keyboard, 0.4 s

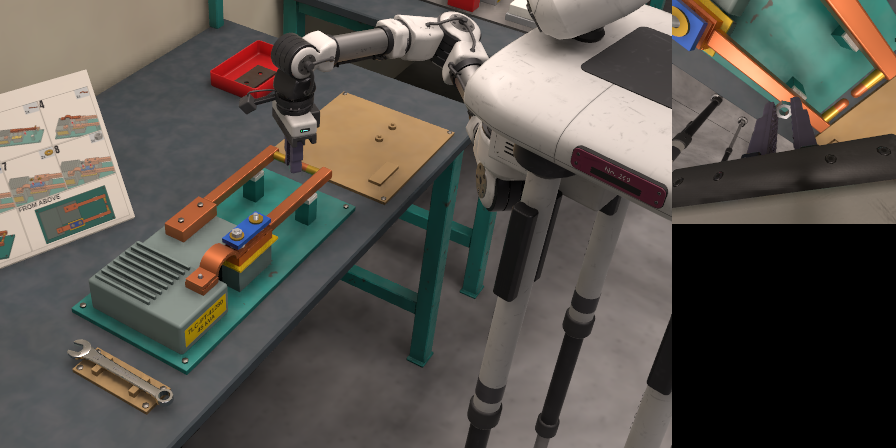R -33 1028 1435, 1 100 -1, -37 1 93, 16. Base. Camera 2044, 3 63 77, 100 -5 0

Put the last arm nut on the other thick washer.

> a43 s82 q13 x16
